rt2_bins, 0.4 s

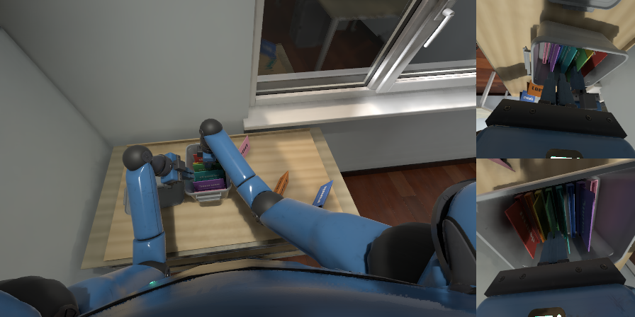R 553 63 124, 0 17 -98, -100 1 0, 1. L 468 125 201, 17 -46 -87, 98 6 16, 9. Base. Camera 99 -9 855, 54 -7 -84, -13 -99 0

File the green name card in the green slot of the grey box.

0 129 128 113 128 128 119 255 128 128 128 128 128 128 230 128 128 128
